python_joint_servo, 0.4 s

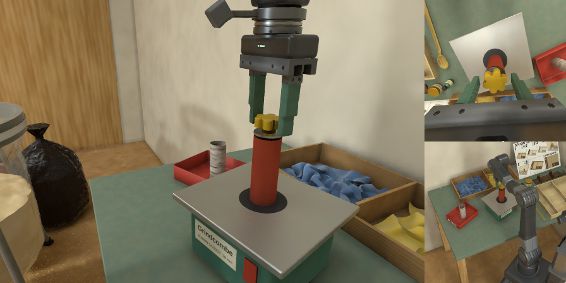R joints 24 20 67 0 92 5, 460 -246 261, 0 0 -100, 48 88 0, 60. Torso joints 337. Camera 84 -404 377, 77 54 -35, 58 -82 1
arm.servo_j([0.411, 0.352, 1.174, -0.002, 1.613, 0.085])
arm.gripper.move(0.060)
torso.move(0.337)

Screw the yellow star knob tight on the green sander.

arm.servo_j([0.411, 0.352, 1.175, 0.001, 1.614, -0.722])
